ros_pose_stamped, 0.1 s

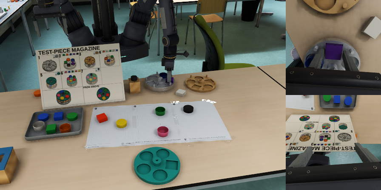R 345 -283 367, 0 0 -100, 0 -100 0, 110. L 363 287 48, 0 0 -100, 92 -39 0, 48. Base. Camera 1547 -142 722, -83 19 -53, 24 97 -3
right_pose: {position: {x: 0.3448, y: -0.2829, z: 0.3670}, orientation: {x: -1.000, y: 0.000, z: 0.001, w: 0.000}}
right_gripper: {position: 0.1100}
left_pose: {position: {x: 0.3629, y: 0.2873, z: 0.0482}, orientation: {x: 0.834, y: 0.552, z: 0.000, w: 0.001}}
left_gripper: {position: 0.0478}
base: {forward: 0.0000, left: 0.0000, turn_left: 0.000}

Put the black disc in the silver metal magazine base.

right_pose: {position: {x: 0.3446, y: -0.2830, z: 0.3669}, orientation: {x: -1.000, y: 0.000, z: 0.001, w: 0.000}}
left_pose: {position: {x: 0.3649, y: 0.2871, z: 0.0677}, orientation: {x: 0.833, y: 0.553, z: 0.001, w: 0.000}}
